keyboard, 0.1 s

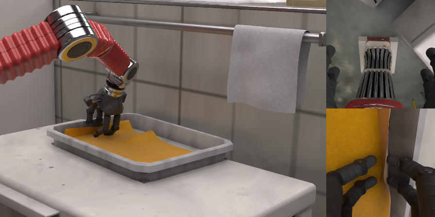R -186 430 1603, -32 88 35, -59 -48 65, 13, tips 19 -13 146, 18 16 147, -18 16 147, -18 -14 146. L -749 271 1514, 0 100 0, 100 0 4, 126, tips 18 74 147, 18 -74 147, -18 -74 147, -18 74 147. Camera 455, 1 22 98, 100 -2 0

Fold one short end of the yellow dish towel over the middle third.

R> f1 w1 x8 thumb 0 1 1 index 0 -2 0 middle 0 -2 0 ring 0 1 1
